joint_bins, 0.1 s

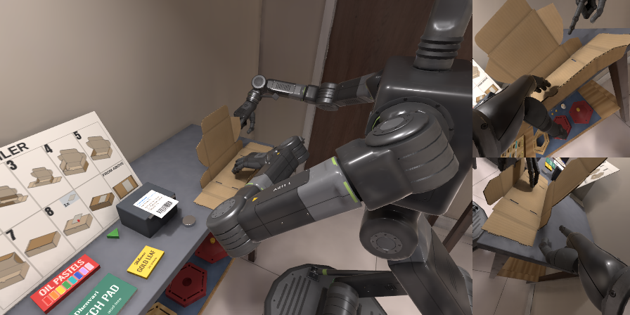R joints 55 39 -39 58 91 -81 -74, 554 -300 826, 1 4 -100, 23 97 4, 4, tips 54 73 96, 27 145 96, 5 40 64, -10 37 59, -24 37 54. L joints 53 20 -89 119 2 -93 86, 384 -27 815, 20 -6 -98, -97 12 -20, 96, tips 15 12 123, 21 -106 124, 4 -106 125, -13 -107 121, -28 -105 102. Torso joints 285. Base. Camera 97 631 1364, 40 -74 -55, -88 -48 1

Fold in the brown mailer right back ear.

125 129 129 132 128 130 130 9 128 128 128 128 128 128 128 128 128 128 128 128 128 128 128 127 128 127 127 126 130 129 255 128 128 128 128 128 128 128 128 128 128 128 128 128 128 128 128 128 128 128
